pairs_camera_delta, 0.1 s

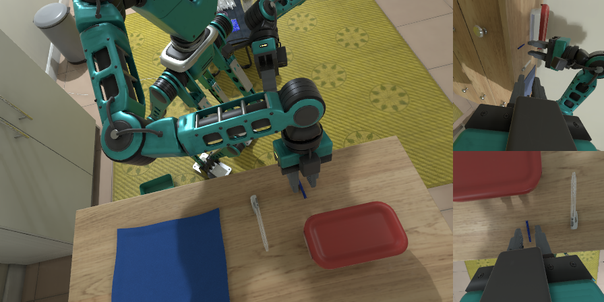R 160 65 568, 21 67 71, -96 29 1, 28. L 103 -115 609, 10 98 -14, -24 -11 -96, 19. Camera 600, -15 -45 -88

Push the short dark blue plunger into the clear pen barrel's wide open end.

R: position x=+2 y=+4 z=+3 rotation rx=+0.1 ry=+0.2 rz=+0.4 grip=-9 | L: position x=+0 y=+0 z=+0 rotation rx=+0.0 ry=+0.1 rz=+0.0
